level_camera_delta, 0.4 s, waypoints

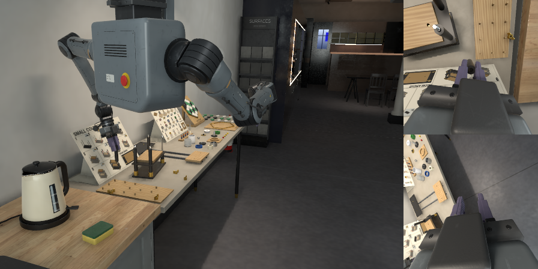R 275 369 1619, 7 81 59, 78 33 -54, 33. L -443 528 1625, 31 94 -18, -55 2 -84, 18. Base. Camera 690, 0 26 96, 100 -2 0

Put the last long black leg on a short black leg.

R500500500500500500499 L564455614500454498482 B500500500
